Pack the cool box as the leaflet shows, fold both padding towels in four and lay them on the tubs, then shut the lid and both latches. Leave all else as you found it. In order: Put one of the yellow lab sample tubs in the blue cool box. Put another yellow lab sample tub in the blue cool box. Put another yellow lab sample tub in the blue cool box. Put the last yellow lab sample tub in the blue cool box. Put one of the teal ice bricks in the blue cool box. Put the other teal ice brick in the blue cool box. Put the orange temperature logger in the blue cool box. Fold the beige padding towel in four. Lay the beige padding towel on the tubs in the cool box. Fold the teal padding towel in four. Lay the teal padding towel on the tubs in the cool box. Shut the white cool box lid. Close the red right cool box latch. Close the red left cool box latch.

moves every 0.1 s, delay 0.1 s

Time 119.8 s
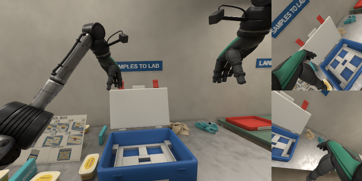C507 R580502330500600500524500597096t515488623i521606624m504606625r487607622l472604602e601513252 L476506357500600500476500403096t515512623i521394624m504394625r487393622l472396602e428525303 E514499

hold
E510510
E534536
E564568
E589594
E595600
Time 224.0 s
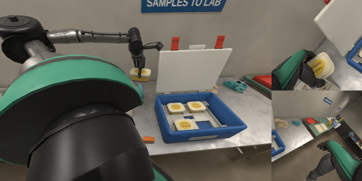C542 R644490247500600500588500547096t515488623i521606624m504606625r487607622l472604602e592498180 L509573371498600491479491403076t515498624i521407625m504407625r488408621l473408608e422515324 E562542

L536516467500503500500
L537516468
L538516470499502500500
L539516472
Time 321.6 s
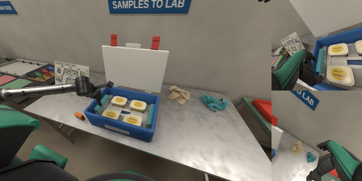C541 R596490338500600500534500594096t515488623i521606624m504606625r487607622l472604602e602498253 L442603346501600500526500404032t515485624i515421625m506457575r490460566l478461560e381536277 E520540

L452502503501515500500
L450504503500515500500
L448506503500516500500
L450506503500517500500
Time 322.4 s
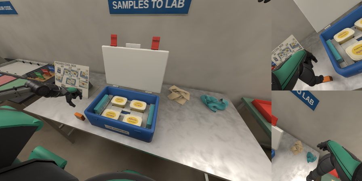C541 R596491338500600500534500594096t515488623i521606624m504606625r487607622l472604602e602498253 L403608349501600499480500402032t515485624i515421625m506457575r490460566l478461560e376530249 E520540

L477525500500513500500
L484536501500510500500
L489542502500507500500
L493539501500505500500
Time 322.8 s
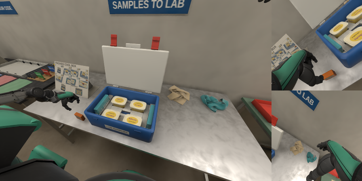C541 R596491338500600500534500594096t515488623i521606624m504606625r487607622l472604602e602498253 L394619349501600500464500407032t515486624i515421625m506457575r490460566l478461560e376532252 E520540

L496529501500504501500
L498515500
hold
L500500499
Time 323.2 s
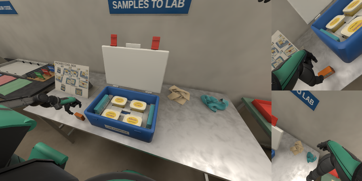C541 R596491338500600500534500594096t515488623i521606624m504606625r487607622l472604602e602498252 L393630349501600499460500408032t515486624i515421625m506457575r490460566l478461560e376536258 E520540

hold
hold
L499503499
L497508498
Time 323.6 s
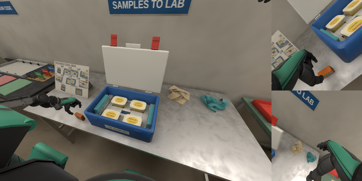C541 R596491338500600500534500594096t515488623i521606624m504606625r487607622l472604602e602498253 L393630349501600499460500408032t515486624i515421625m506457575r490460566l478461560e376536258 E520540

L497513498
L497516497
L497517498
L498517499
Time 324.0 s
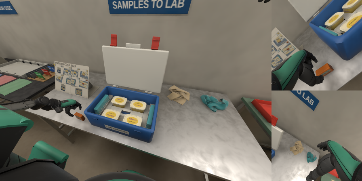C541 R596491338500600500534500594096t515488623i521606624m504606625r487607622l472604602e602498252 L391635348501600499460500408032t515486624i515421625m506457575r490460566l478461560e376537260 E520540

L498517500
L498517499
L499515500
L501511500
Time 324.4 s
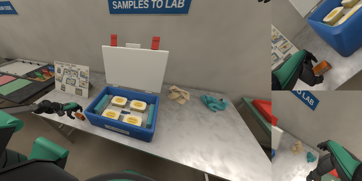C541 R596491338500600500534500594096t515488623i521606624m504606625r487607622l472604602e602498252 L391642348501600499460500408032t515486624i515421625m506457575r490460566l478461560e377540263 E520540

L501506500
hold
hold
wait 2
Lt500497500i500503500
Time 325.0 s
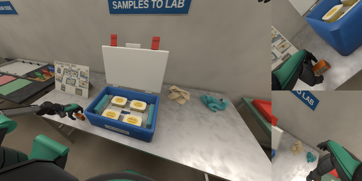C541 R596491338500600500534500594096t515488623i521606624m504606625r487607622l472604602e602498252 L391645348501600499460500408032t515486624i515421625m506457575r490460566l478461560e377541265 E520540

Lt500494500i500505500
hold
Lt500496500i500505500
Lt500496500i500505500
Li500505500
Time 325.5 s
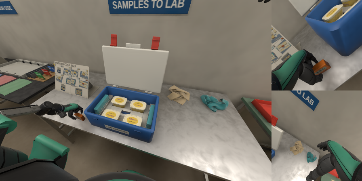C541 R596491338500600500534500594096t515488623i521606624m504606625r487607622l472604602e602498252 L391645348501600499460500408024t515480624i515426625m506457575r490460566l478461560e377541265 E520540

Lt500496500i500505500
Lt500496500i500505500
Lt500496500i500505500
Lt500496500i500505500
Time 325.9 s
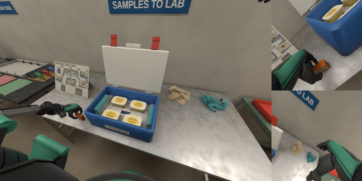C541 R596491338500600500534500594096t515488623i521606624m504606625r487607622l472604602e602498252 L391645348501600499460500408017t515476624i515432625m506457575r490460566l478461560e377541265 E520540

Lt500496500i500505500
Lt500496500i500505500
Lt499500500i500501500
Lt500494499i501507498m500500499r500500499l501500499
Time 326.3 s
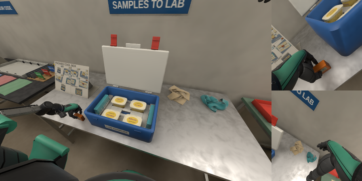C541 R596491338500600500534500594096t515488623i521606624m504606625r487607622l472604602e602498252 L391645348501600499460500408011t515472625i515436626m506457575r490460566l478461560e377541265 E520540

Lt501488497i502513496m500500497r500500497l501500497
Lt502482495i503517494
Lm500500497r500500497l501500497
Lt502482494i502517494m500500497r500500497l501500497
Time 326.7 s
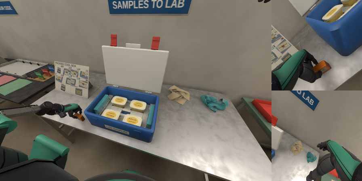C541 R596491338500600500534500594096t515488623i521606624m504606625r487607622l472604602e602498252 L391645348501600499460500408009t515471624i516438625m506456572r490460564l479461557e377541265 E520540

Lm500500497r500500497
Lt502482495m500500497r500500497l500500498
Lt502483495m500500497r500500497l500500498
L500498500
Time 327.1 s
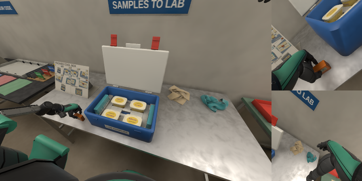C541 R596491338500600500534500594096t515488623i521606624m504606625r487607622l472604602e602498252 L391645348501600499460500408009t515471624i515438625m506456568r491460560l479461554e377541265 E520540

L500490501t502482495m500500497r500499497l500499498
L500480501
L500468500m500500497
L500459500
